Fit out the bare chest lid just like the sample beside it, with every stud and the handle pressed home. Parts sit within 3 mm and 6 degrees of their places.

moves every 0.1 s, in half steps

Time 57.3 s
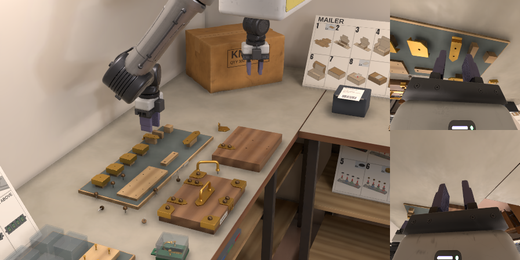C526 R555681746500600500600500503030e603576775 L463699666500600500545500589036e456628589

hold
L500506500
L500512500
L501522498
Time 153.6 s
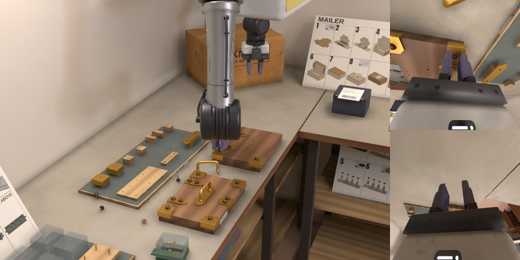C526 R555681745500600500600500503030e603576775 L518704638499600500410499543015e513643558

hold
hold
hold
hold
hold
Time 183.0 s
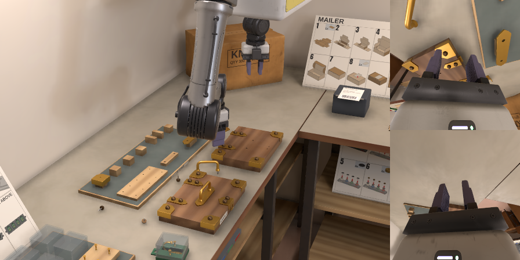C526 R555681745500600500600500503030e603576775 L510699640500600500452500588052e501643561

L405502450500480500500
L404500448498480499500
L406498447498480499500
L408498447499480502500
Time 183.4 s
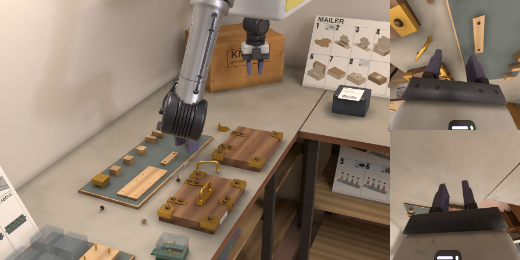C526 R555681745500600500600500503030e603576775 L490699629500600499439501579052e492638551

L406500449499480502500
L404500450500480500500
L401500451500480500500
L403500452500480500500e472474472
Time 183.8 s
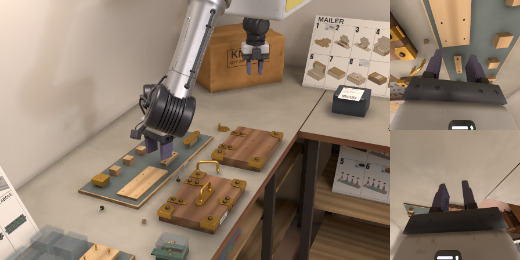C526 R555681745500600500600500503030e603576775 L469699618500600499428500569052e484631542

L403502452500480500500
L405502452500480500500
L402500449499480502500
L404498450499480502500
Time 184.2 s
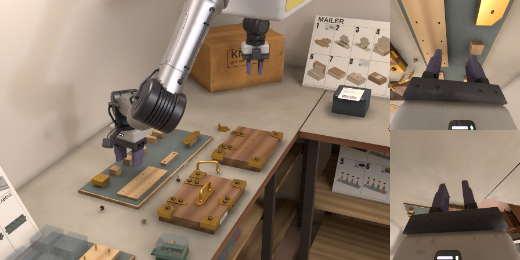C526 R555681745500600500600500503030e603576775 L449699608500600499418500558052e478625538

L409498451500480500500
L415498453500482500500
L437500465500486500500
L460500477498492499500
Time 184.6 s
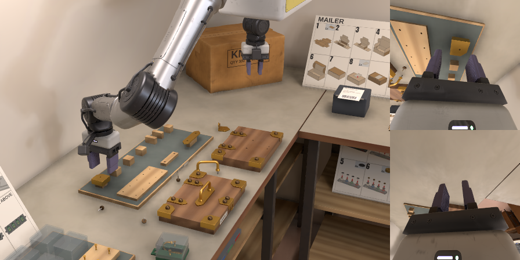C526 R555681745500600500600500503030e603576775 L433699599500600499412501548052e473621536

L482500491500496500500
hold
L500502500
hold
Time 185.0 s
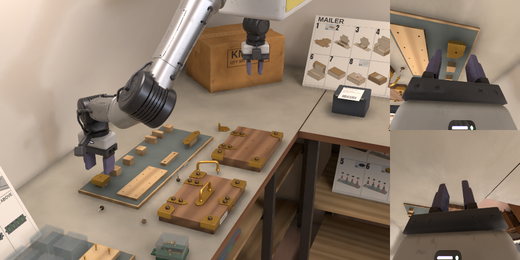C526 R555681745500600500600500503030e603576775 L431699599500600499412501547052e472621536

hold
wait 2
L500504500
L498510501
L498520501499498502500
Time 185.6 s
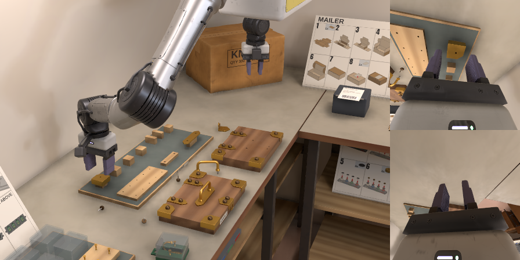C526 R555681745500600500600500503030e603576775 L431700599500600499412501547052e472621537

L499526502
L500526500
L500520500
L498514499
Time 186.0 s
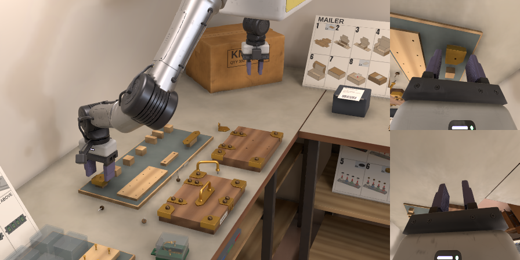C526 R555681745500600500600500503030e603576775 L431705599500600499411500546052e473624539

L500508500
hold
L500500500
L500500500500500500478
hold
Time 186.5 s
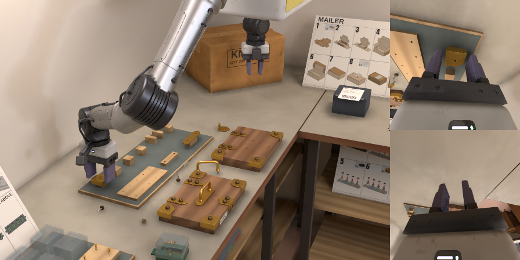C526 R555681745500600500600500503030e603576775 L431706599499600499411500546052e473624539

hold
hold
hold
hold
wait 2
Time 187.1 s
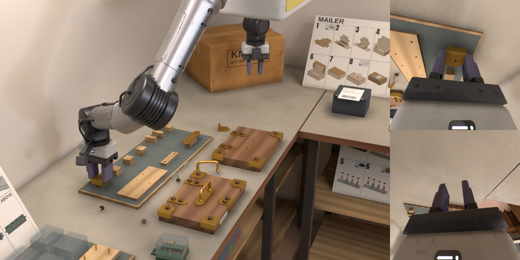C526 R555681745500600500600500503030e603576775 L431706599499600499411500546037e473624539

L500492500500500500490
L501482502
L505470505500504500500
L513462512500510500500
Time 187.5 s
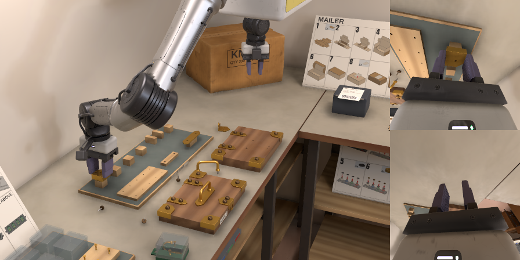C526 R555681745500600500600500503030e603576775 L432702600499600499412500548037e473623538

L534466528500528500500
L557478544500548500500
L573490560500562500500
L583496569500570500500
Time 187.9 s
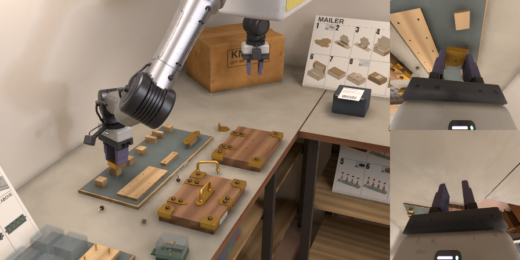C526 R555681745500600500600500503030e603576775 L444697610499600499435500576037e472622538

L585498570500574500500e502522532
L586498566501574498500e503524536
L586498566501572498500
L588496566500572500500
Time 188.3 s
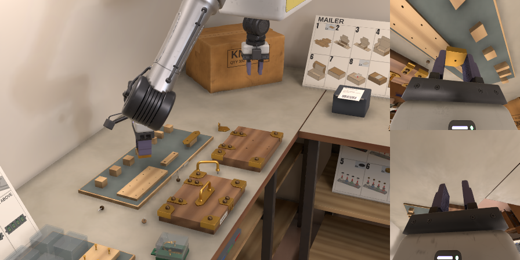C526 R555681745500600500600500503030e603576775 L463697624499600500485500599037e472627545

L589496569500572500500
L589498571500572500500
L585498570500572500500
L586498568499572498500
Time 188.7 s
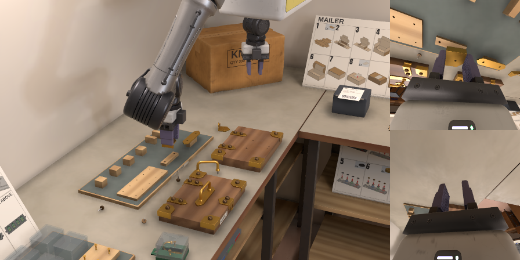C526 R555681745500600500600500503030e603576775 L482697639499600500538500593037e471633558

L588498568499574498500
L589500571501574498500
L589500571500572500500
L588500568500572500500e514518590
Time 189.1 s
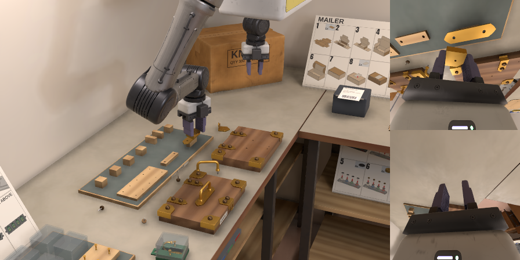C526 R555681745500600500600500503030e603576775 L501697654499600500581501559037e471637576

L586498568500572500500
L588496568501572498500
L589496571501572498500
L592498567501572498500
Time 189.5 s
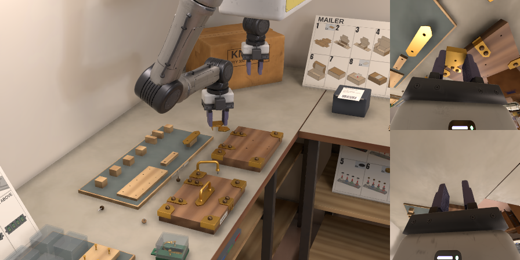C526 R555681745500600500600500503030e603576775 L519696669500600500600500509037e475639598

L592498567500572500500
L584502567500568500500e542490600
L568512557501556498500
L550522540501542498500
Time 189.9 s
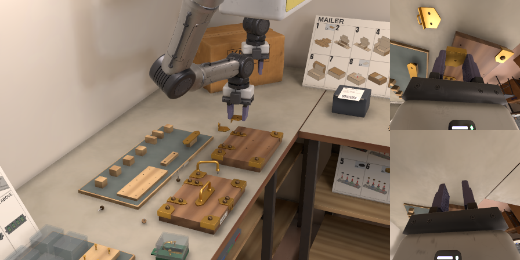C526 R555681746500600500600500503030e603576775 L536698682500600500593500464037e483637619

L524526519500524500500
L507522506
L501514498
Le492496506
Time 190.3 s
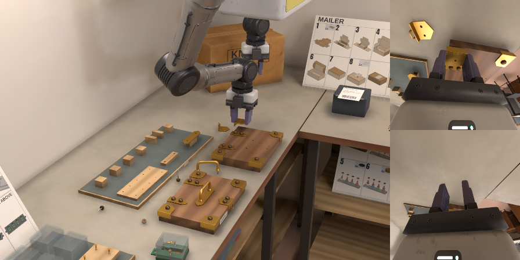C526 R555681745500600500600500503030e603576775 L538702683500600500591500458037e487637623

L500502500
Le488490513
hold
hold
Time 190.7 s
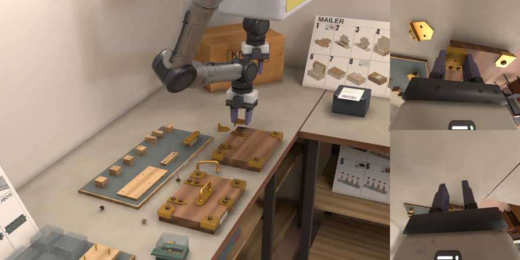C526 R555681745500600500600500503030e603576775 L538702683500600500591500458037e485635625

hold
L500506500
L500512500501502498500
L500518500
L501520498502500501500
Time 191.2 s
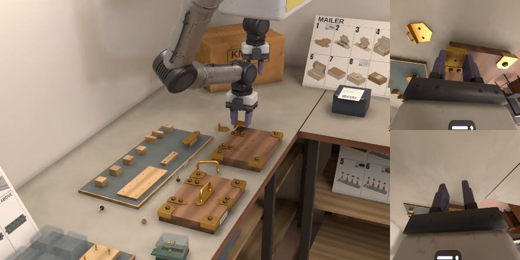C526 R555681745500600500600500503030e603576775 L538705683501600500590499457037e485635625

L502518499
L503512497
L501506496
L499504496500500500514
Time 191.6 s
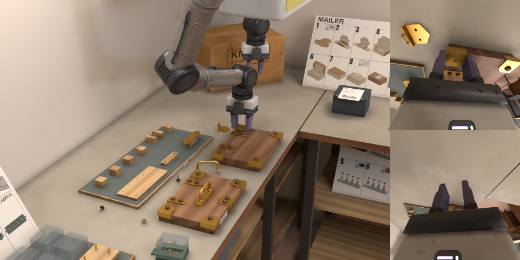C526 R555681745500600500600500503030e603576775 L538707682500600501590500457037e486636624

L501502498500500500509
L500500500
hold
hold
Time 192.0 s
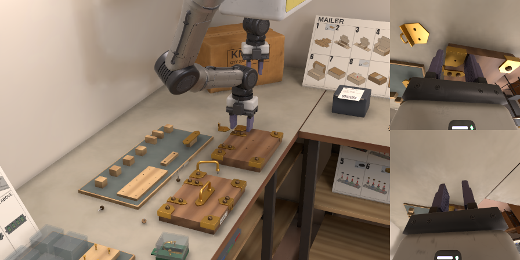C526 R555681745500600500600500503030e603576775 L538708682500600501590500457046e486636624

hold
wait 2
R496504493500510500520 L500492500
R488508482500520500500 L497484495
R476516467500536500500 L489474479
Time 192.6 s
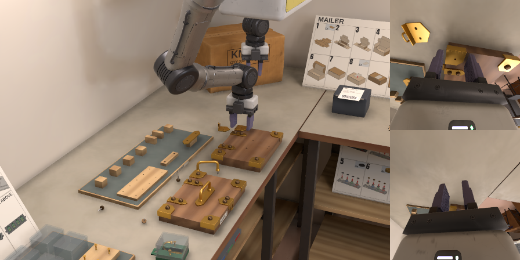C526 R554682744500600500600500496030e602578775 L538706682501600501590500457046e485636624

R467522452500552500500 L478470459
R459528442500562500500 L465472435498498499500
R454530440500566500500e460568485 L456478416498496499500
R456530439500568500500e459568481 L452482407500496500500
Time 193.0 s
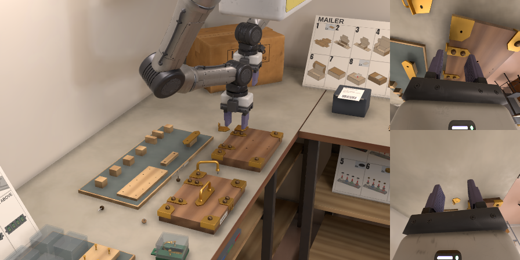C526 R546688733500600500589500455050e595590773 L532700670501600501591500459046e474635614

R456528439500568500500 L451482404500496500500
R458530439498568499500 L451480404
R457532441500568500500 L449478404498496499500e447480410
R456532441500568500500 L449480404e453476405
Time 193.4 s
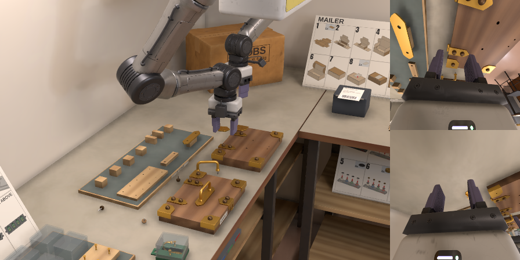C526 R537694720500600499557500418050e589605767 L521695649501600501592500461046e462632595

R455532436500568500500 L451482402500496500500
R457532435500568500500 L451482404
R459532436500568500500 L450480408499496502500
R460530440500564500500 L448480408498496501500
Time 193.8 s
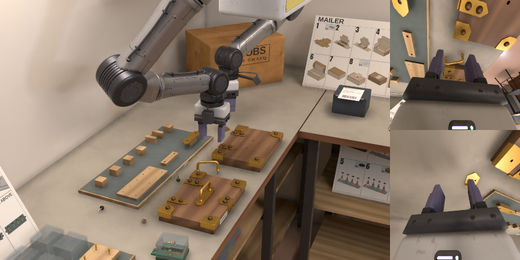C526 R527701706500600499509499400050e584621755 L510691629500600501593500463046e452624575

R463526445500558500500 L448480406498496499500
R471520459500544500500 L446482405
R484512475500528500500 L448482406500498500500
R494506492500514500500 L452480407500496500500e496430396
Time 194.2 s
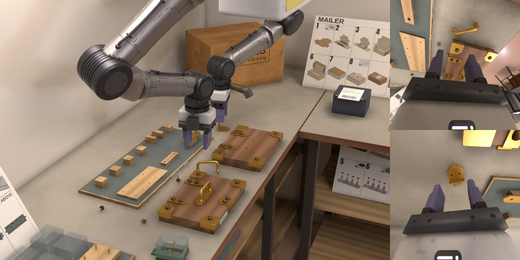C526 R521705697500600499476499403050e581630745 L499687609501600501594500465046e446610554

R497502497 L454478407
L451478411498496499500
L453480419
L464486439500498500500
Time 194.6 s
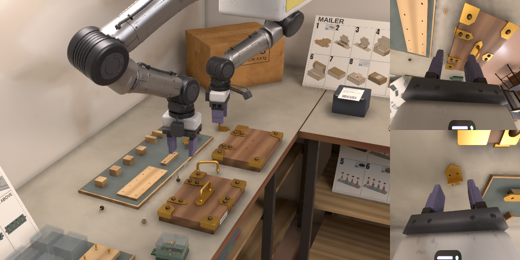C526 R521706697500600499474499403050e581630744 L489682590501600500595499468046e448594534

R500502500 L479492461
L492498483
L497500495
hold
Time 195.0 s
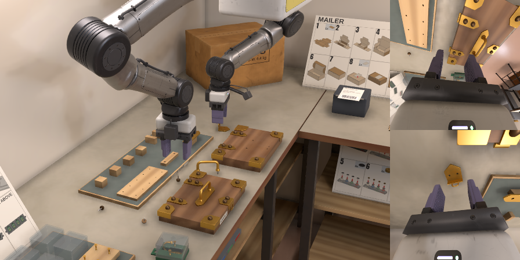C526 R521706697500600499474499403050e581630744 L486681585501600500595499468046e449589529

hold
R500506500500496500500
R500512500500492500500
R500522500500492500500
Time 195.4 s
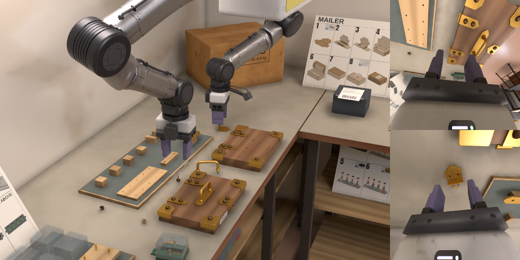C526 R521707697500600499477499403050e580631744 L486681585501600500595499468046e449589529

R501528498500494500500
R501528498500496500500
R500522500e490502497
R499514502
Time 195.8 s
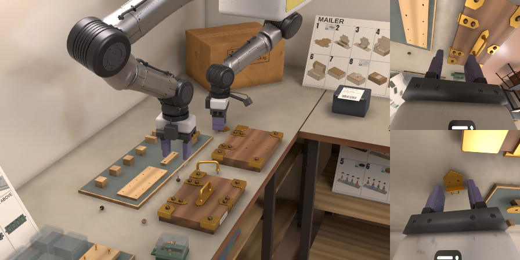C526 R521713697500600499480499402050e579632742 L486681585501600500595499468046e449589529

R499508502
hold
hold
R500500500500500500478
hold
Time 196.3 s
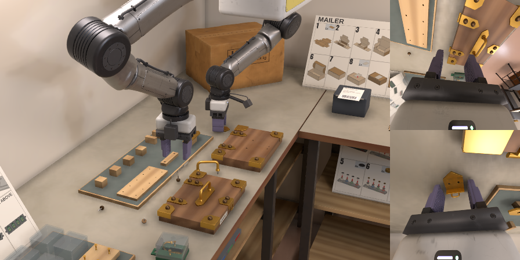C526 R521714697500600499480499402050e578632742 L486681585501600500595499468046e449589529

hold
hold
hold
hold
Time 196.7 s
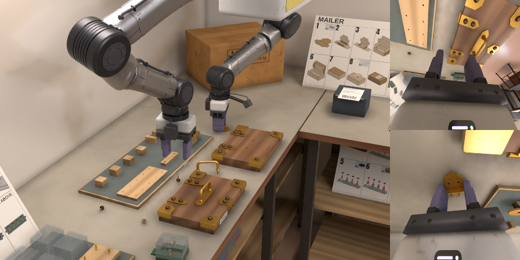C526 R521714697500600499480499402035e578632742 L486681585501600500595499468046e449589529

hold
hold
hold
R500500500500500500490
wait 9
R502492501
R502484501
R502474501
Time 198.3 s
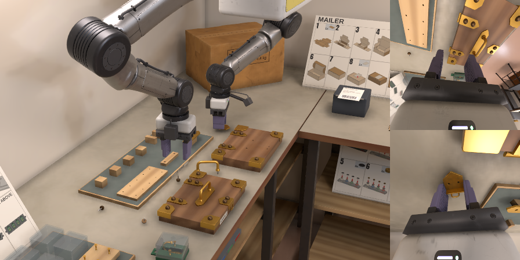C526 R521712697500600499480499402035e579631743 L486681585501600500595499468046e449589529

R500468500
R498470499
R500480500
R500492500
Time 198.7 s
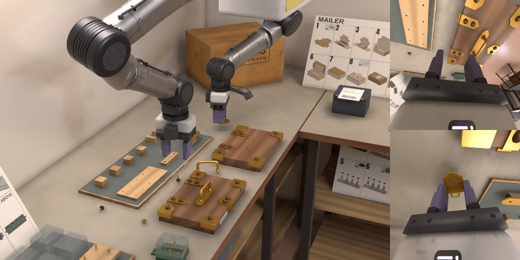C526 R521706697500600499480499402035e580630745 L486681585501600500595499468046e449589529

hold
R498500501
hold
hold
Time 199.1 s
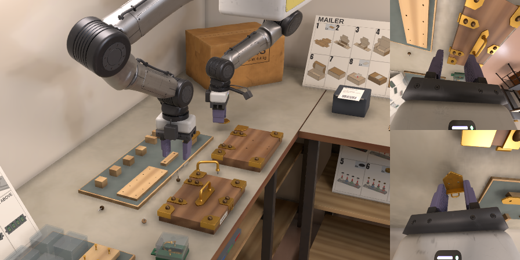C526 R521706697500600499480499402035e580630745 L486681585501600500595499468046e449589529

hold
hold
R499496498503496505500
R497492495504492509500
R496488493508488519500
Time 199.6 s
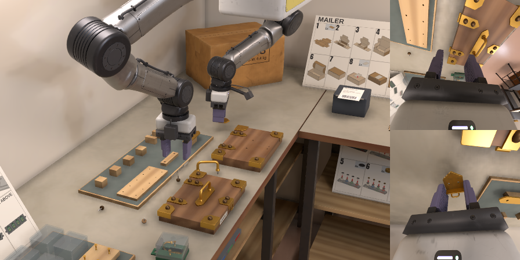C526 R520705696495600501484501401035e580630745 L486681585501600500595499468046e449589529

R494484492511482528500
R492478490512480532500
R490476489512478532500
R490478489514478533500
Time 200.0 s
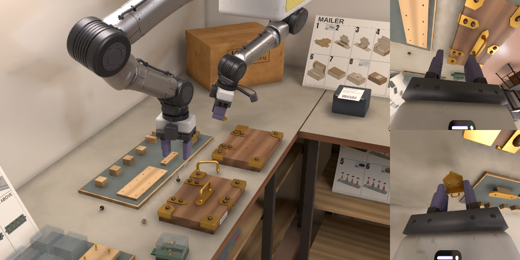C526 R518701694472596508498508400035e585629745 L486681585501600500595499468046e449589529

R490478489514476535500 L499498502500498500500
R493476488514476535500 L501498511499494496500
R493476488514478535500e520492503 L502496523499492489500
R491474487514478535500 L508490541499484481500
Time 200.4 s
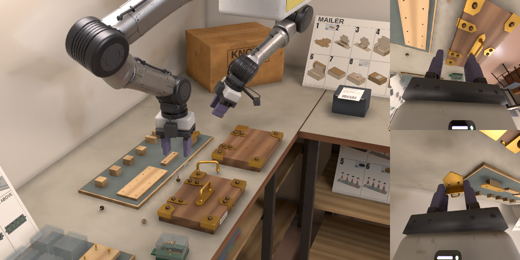C526 R517696692447584510512519403035e590628745 L486681588506600500596494473046e448589530

R491474487512478534500 L512486557499478473500
R493476486512476534500 L515486568498474467500
R493476488514476535500 L516486574497472464500
R493474488514478533500 L513484576497470464500
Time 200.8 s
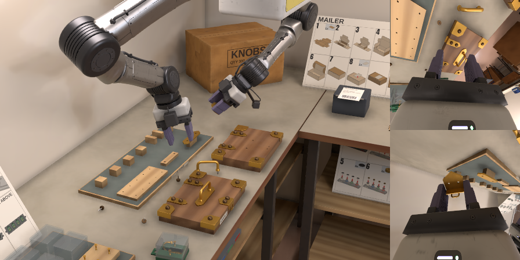C526 R515691689426567507522533408035e594626745 L489678603530595501595470492046e443592539

R493472486514478533500 L512482573497470464500
R493474486514478535500e510496503 L512482573497472464500
R496474484514478535500e505496503 L514484574497472464500
R495474486514476535500 L514484574497472464500
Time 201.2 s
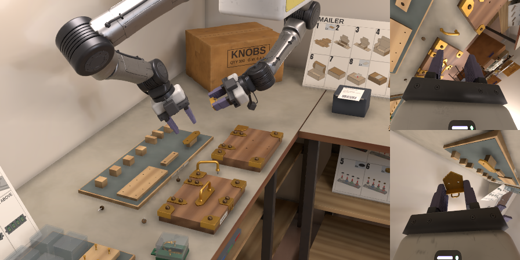C526 R514685686412547499526548416035e596626745 L492674619553585508584447513046e438594549

R496474484512476534500 L512484573497472464500
R496474482512476534500 L511484575499470465500
R496472482514478535500 L511482575499470465500
R498472485514478535500 L512482571497472464500
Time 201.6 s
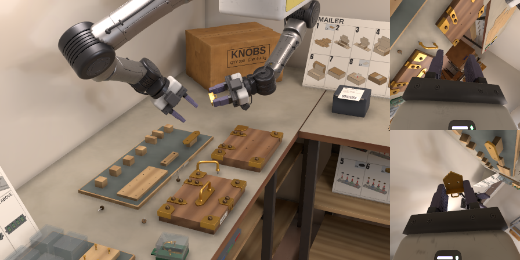C526 R513679682404524487526562426035e596625746 L495670634570568520562428530046e438599557

R498472485514478535500 L510482573497472464500
R498472485514476533500 L509482575499470465500
R498472483514476533500 L509482575499470465500
R498474483514478535500 L509482575497470464500e518538527
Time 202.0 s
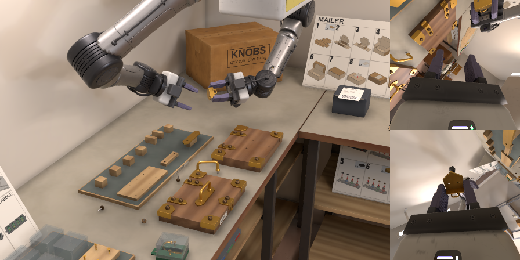C526 R512673679404502471520575437035e592624748 L497667650580549535533415542046e441607563

R498474483512478534500 L509482577497472464500e527546524
R498474483512478534500 L510482573498472467500e539554518
R500476484514476535500 L515486568498474468500e548558515
R501476482514478533500 L524494558498482477500e546552520
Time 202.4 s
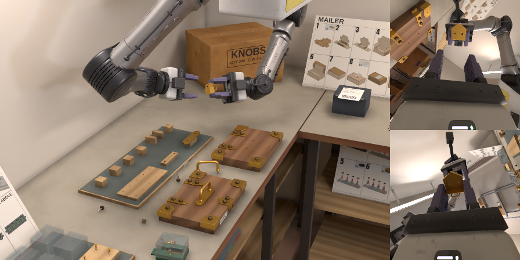C526 R512668675412482455510585448035e586625750 L499663666581530550503412548046e448618567

R500478485513480530500 L529504547499488487500
R501484490508484523500 L527506532
R500490494505490514500 L520506518
R499496498502496507500 L511502507500500500500
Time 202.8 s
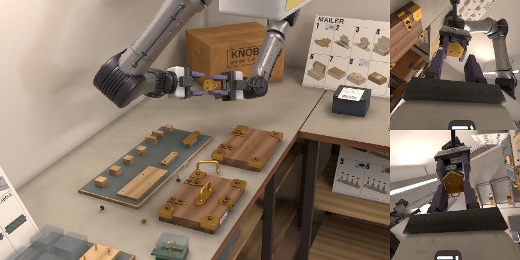C526 R512665673420473446502588453035e581624752 L505664672581527552499412548046e453624572

R501498498 L504502499
L501500498
hold
hold
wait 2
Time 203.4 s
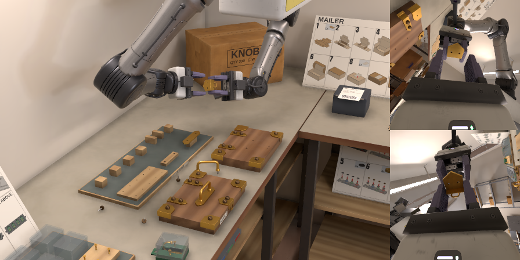C526 R512665673421473446501589454035e581624752 L505664672581527552499412548046e453624572

L501500502502498501500
L507500506
L514502510502496501500
L518504511
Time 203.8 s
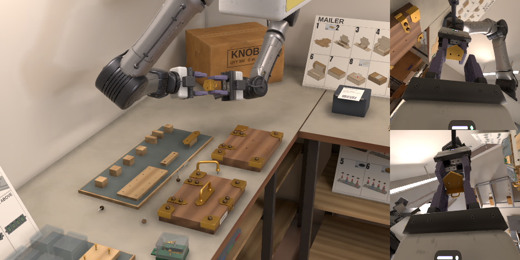C526 R512665673421473446501589454035e581624752 L507665673579527555498411546046e454625572

L518506511499498502500
L516506510
L510504509
L507502504
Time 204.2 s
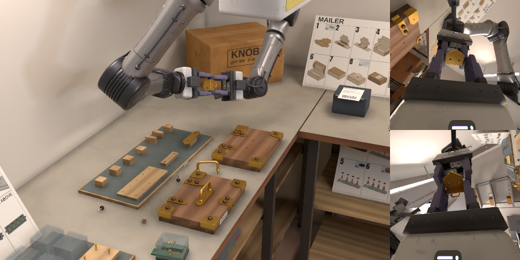C526 R512665673421473446501589454035e581624752 L510666675579528555498412547046e455626575

hold
hold
L500500500500500500482
hold
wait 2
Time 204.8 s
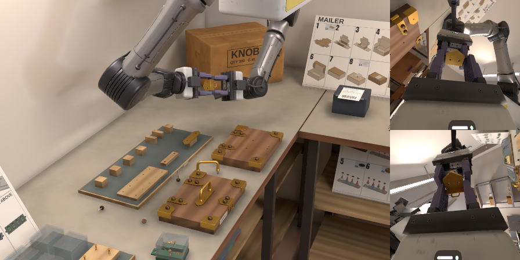C526 R512665673421473446501589454035e581624752 L510666675579528555498412547039e455626575

hold
hold
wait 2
R501500498500500500514 L500498500500500500490
R501500498500500500508
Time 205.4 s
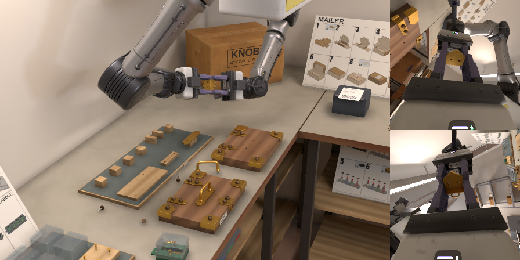C526 R512665673421472446501588453035e581624752 L510666675579528555499412547035e455626575

hold
hold
hold
hold
